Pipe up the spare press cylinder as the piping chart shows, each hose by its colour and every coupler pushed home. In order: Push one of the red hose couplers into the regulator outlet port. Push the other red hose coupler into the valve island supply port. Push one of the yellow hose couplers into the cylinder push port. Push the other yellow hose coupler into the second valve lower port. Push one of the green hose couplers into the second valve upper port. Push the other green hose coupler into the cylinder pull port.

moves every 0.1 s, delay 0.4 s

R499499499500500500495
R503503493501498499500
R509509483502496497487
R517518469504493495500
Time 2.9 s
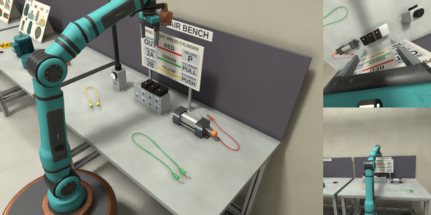C536 R488627566500600500443500582110

R524525457506490493492
R529530450507487492500
R530532447507486491492
R530533447507486491500
R530533447508487491491
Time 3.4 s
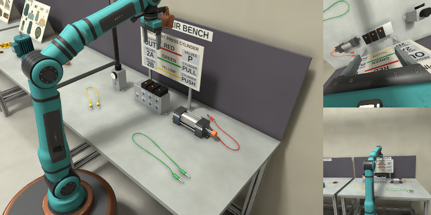C536 R493633557505600504437500577089

R531533447509487492500
R531533447509487492492
R530533447509487493500
R529532447509487493492
R528532447509487494500
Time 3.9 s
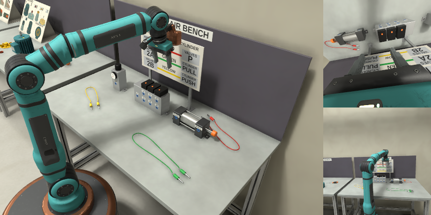C536 R506647536513598517423499564072

R528531448509487494496
R525528454508488495500
R521523462507490496500
R514517473505493497500
R509510483503496498500
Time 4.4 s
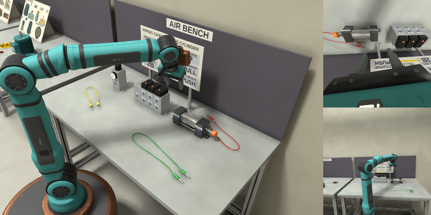C536 R521664511517591537410499544052

R504505490501498499500
R501502495
R500501497500499500500
hold
hold
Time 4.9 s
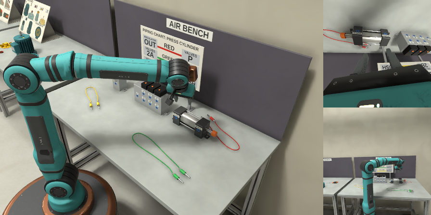C536 R528671499517587546406500535052

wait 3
R498498501
hold
hold
R498498500
hold
hold
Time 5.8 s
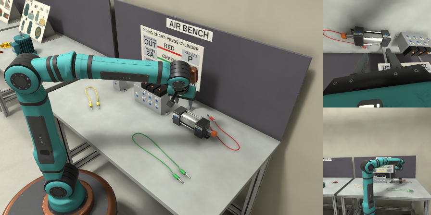C536 R528672498516587546406500534052

R501499501500499499500
R511503505502494499500
R525509511505488498497
R542516518508480499500
R552521522510474498500
R557526524511471499500
R556530524512471500492
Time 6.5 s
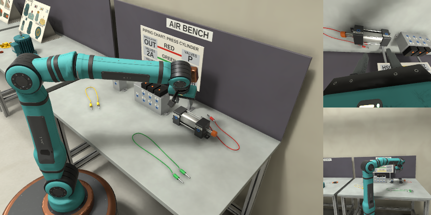C536 R530672499515587547404500530052

R554534523512472501500
R551538522512473502493
R549541521511474502500
R546542520510476503500
R533540519507481503500
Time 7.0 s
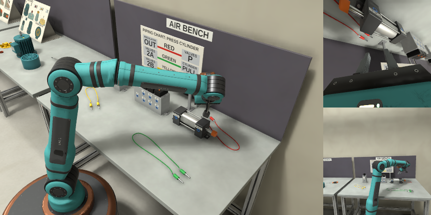C536 R556685510490577563401500485041

R518536518505487502500
R503525515
R498515511501498500497
R497507506500500500497
R498504503500500500497
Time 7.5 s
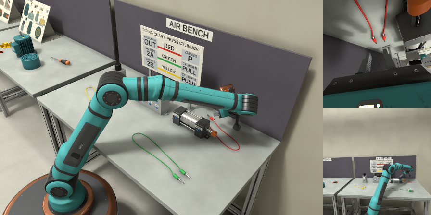C536 R574702518467568565411500455034

R498502501
hold
hold
hold
hold
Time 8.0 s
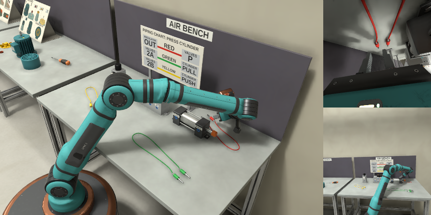C536 R574709522464567565413500451031

hold
R496505506
R492512511500499500500
R490518516
R490519516
R491516513
R493511510
R495506506
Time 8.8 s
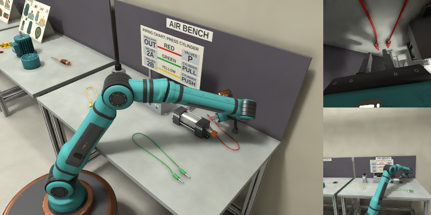C536 R572712524463567565413500451031

R496503505
hold
hold
hold
R499499500500500500469
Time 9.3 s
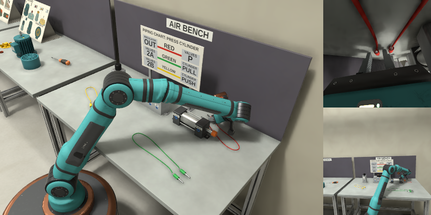C536 R570718529463567565413500451031

hold
hold
hold
hold
hold
R500485498500501499500
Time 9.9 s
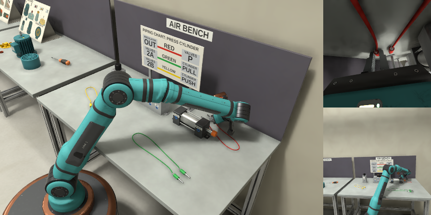C536 R569719530463567565413500451013

R501469496500503499500
R501447495500507499500
R501434497500512500500
R500424499501516501500
R500419502502519500500
R499418503502520500500
R499417504502521500500
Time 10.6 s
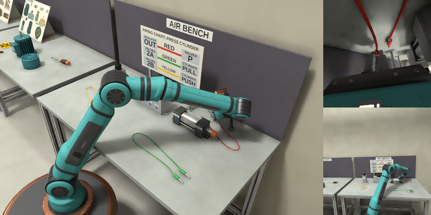C536 R570707529467567567410500455013

R499417503502521500500
R499417503502521500500
R498417503502521499500
R498417504502521499500
R497417504503521499500
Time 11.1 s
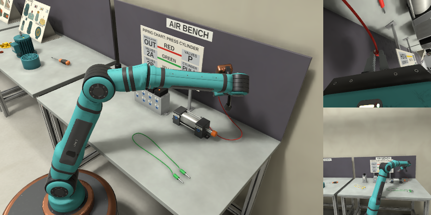C536 R571675529485566574402500480013

R496417503503521499500
R496417503503522498500
R495417503503522498500
R495417503504521498500
R495417503504521498500
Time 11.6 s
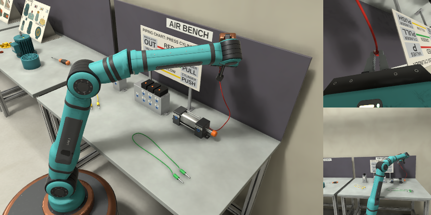C536 R570638530510564576401500513013

R494417503504521497500
R493418502503521497500
R486421497503520497500
R477427491502519498500
R462442479501515499500
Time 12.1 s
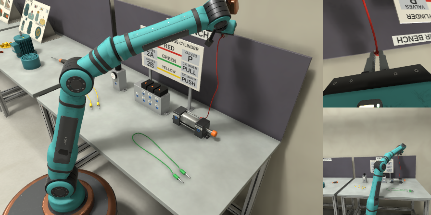C536 R569601531535560572410500545013

R450458471499511500500
R441478464498506501500
R437493463
R435510467497500502500
R433522476497499503500
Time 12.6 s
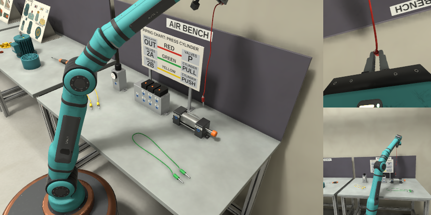C536 R562568529557556560428499569013

R436537491496498504500
R441548505496497504500
R447557517496496504500
R450559525496496504500
R450558530497497503500
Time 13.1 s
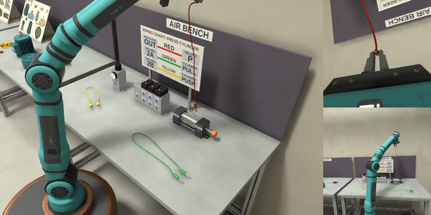C536 R532568513558559556431500572013

R449555533498498502500
R448551535499498502500
R447548536
R446547537
R446547537499500501500
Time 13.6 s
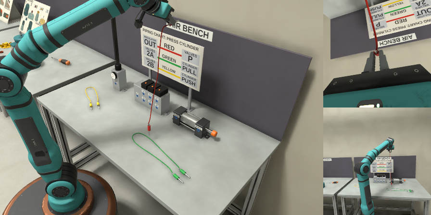C536 R509593522553565555427500569013

R446547537
R449548536
R450549534
R451550532
R453551531
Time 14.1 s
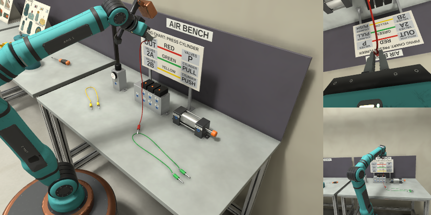C536 R487614537551566555427500568013

R455551530
R457552529
R458553528
R459553527
R460553526
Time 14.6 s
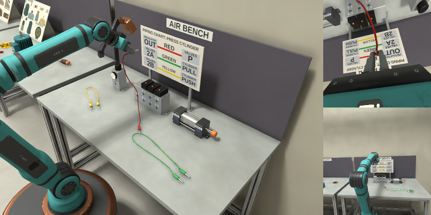C536 R463639553552566554427501568013

R461554526
R461554526
R461554526
R460554525
R461554525
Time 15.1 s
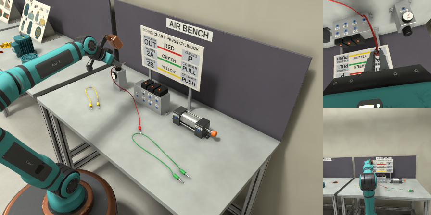C536 R445663565552566554427501568013

R461554526
R462554526
R465552526
R481542526
R499529525
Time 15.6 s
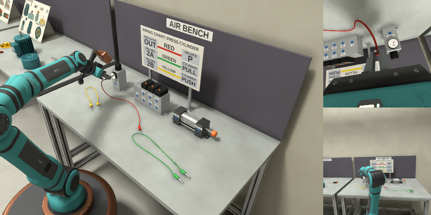C536 R429686575551566554427501568013

R509516519
R510507512
R506501505
hold
hold
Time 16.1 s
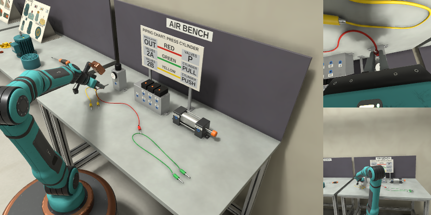C536 R418707586551567554427500568013

hold
hold
hold
R500499498
hold
hold
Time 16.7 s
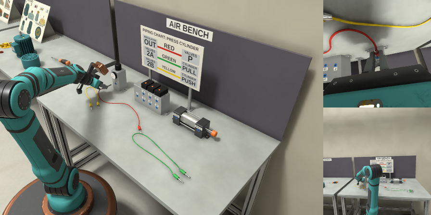C536 R420709590551567555427500568013

hold
R501499500
R502499501
hold
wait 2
R505499502
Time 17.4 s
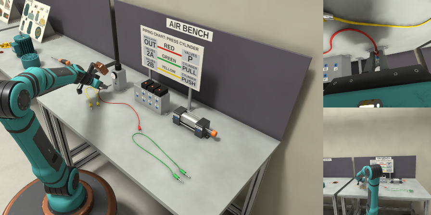C536 R421709590551567555427500568013

R511499504
R513499506
R511499507
R509499507
R508499508
R509498509
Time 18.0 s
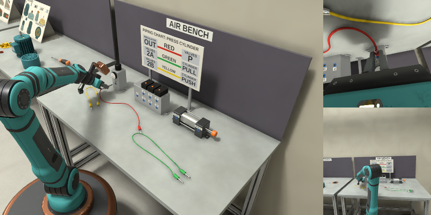C536 R423709591551567555427500568013

R509498510
R510499511
R511499512
R511499512
R511499511
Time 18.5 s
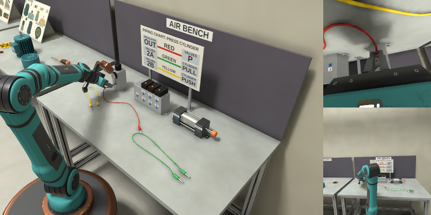C536 R428709594551567554427500568013

R508499509
hold
hold
R501499502
R499499499
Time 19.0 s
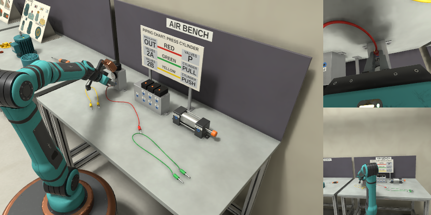C536 R431709598551568554427500568013

R498499498
hold
R498499498
hold
hold
R499498499500500500516
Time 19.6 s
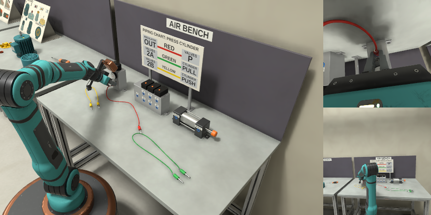C536 R432709599551567554427500568013

hold
hold
R498496498
R493488492
R489480483500502500500
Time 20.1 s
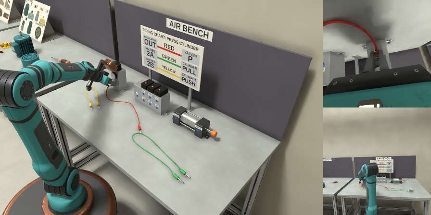C536 R432709599551567554427500568027

R497478469500512501500
R511482457499524502500
R525489449498535503500
R532494446498540504500
R534497445498543504500
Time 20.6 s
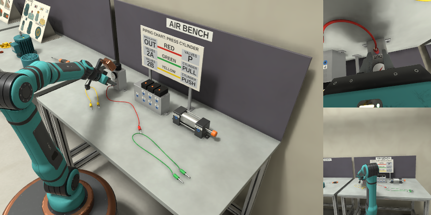C536 R430706597551567554427500569029

R535498445498544504500
R533498445498544504500
R533499445499544504503
R532498445499544504500
R531498445500544504500
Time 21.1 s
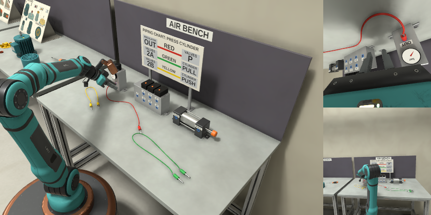C536 R441701573568571519474499597029

R530499446500543504500
R529499447501543503500
R528499447501543503500
R527498448502544502500
R527498450502543502500
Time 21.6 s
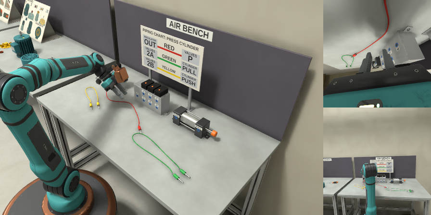C536 R454701551562576479534499594032

R526500452502541502500
R521508461502531502500
R514516470501519501500
R507518481500509500500
R503514489
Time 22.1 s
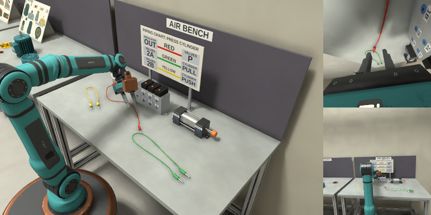C536 R468701526529580448588499548032

R501508494
R500504497
R500501498
R500500499
hold
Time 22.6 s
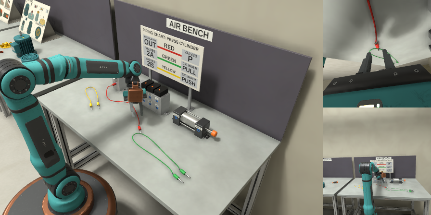C536 R474707516515581444596500526032

hold
R501507495
R502515490500501500500
R504521486
R504522485
R503518487
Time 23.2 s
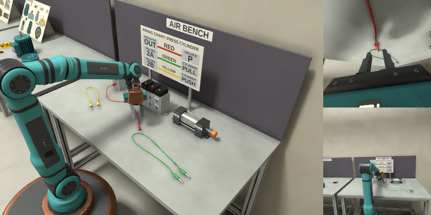C536 R474708516515581443597500526032

R501514490
R501508494500500499500
R500505496
hold
hold
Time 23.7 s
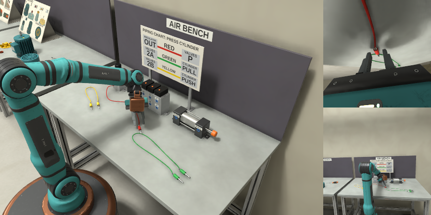C536 R476717510514581443597501525032

hold
R500499499500500500468
hold
hold
hold
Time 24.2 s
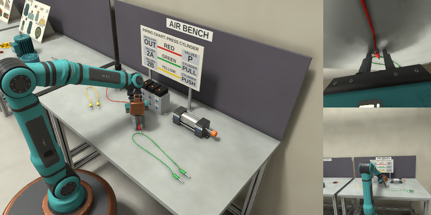C536 R476719509515581443597500525032

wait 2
R496499512
R493498524
R491495535
R490491536
R492476527
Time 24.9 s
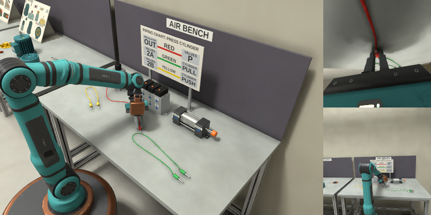C536 R476719510515581443597500525012

R494463516501497501500
R494462511500485502500
R491473512500472502500
R487488516499463502500
R486496518499459502500
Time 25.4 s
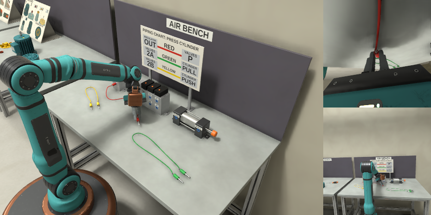C536 R472714522515581443597500525013

R486500519498458503500
R486501519498458502500
R485502520498458502500
R484502520498458502500
R483502521498458502500
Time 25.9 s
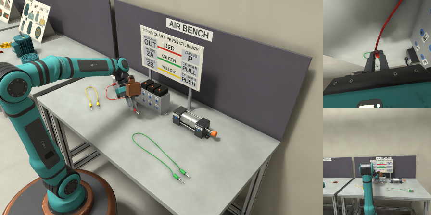C536 R467705530539581456570505571012

R483501521498457501500
R483501521498457500500
R482501521498457500500
R481502522498458500500
R480502522498458499500
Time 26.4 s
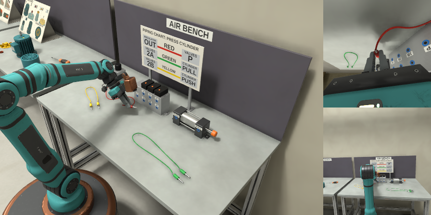C536 R461706538556581481519510598012

R480501522498458499500
R483501522498460499500
R496503522499470499500
R510506521500482499500
R516505516500492500500
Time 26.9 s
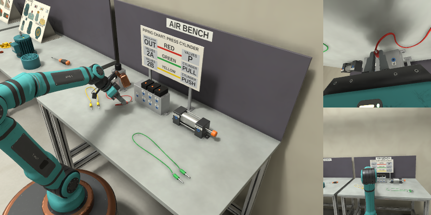C536 R452707549557580519449516585013

R513504511
R508501505
R504500502
hold
hold
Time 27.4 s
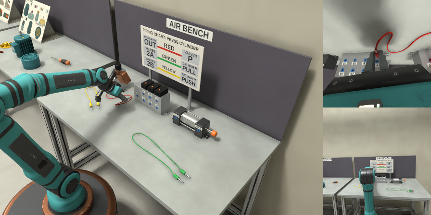C536 R454710557549580533427518566013

hold
R506499500
R512498500
R516498502501500499500
R514497504
R511498506
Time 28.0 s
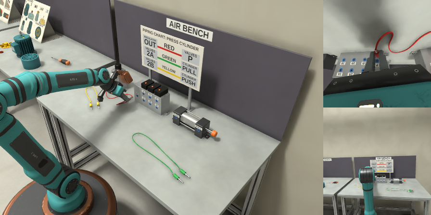C536 R456710558550580533427518566013

R508498507
R508499508
R510499510
R511499511
R512499512
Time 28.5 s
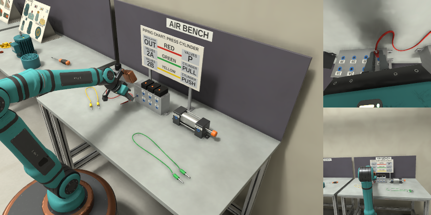C536 R462710560550580534427517566013

R512499512
R512499512
R509499509
R506499505501500499500
R505499504
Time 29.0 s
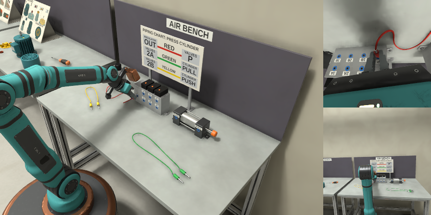C536 R466709564549581533427517566013

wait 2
R502499501
R500499499
R499499498
R498499497
hold
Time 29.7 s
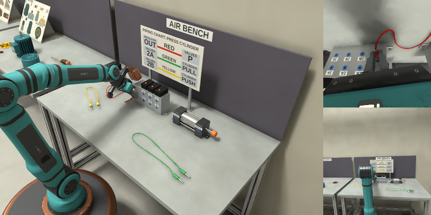C536 R467709566549581532427517567013

hold
hold
R499498498500500500516
R500498499
hold
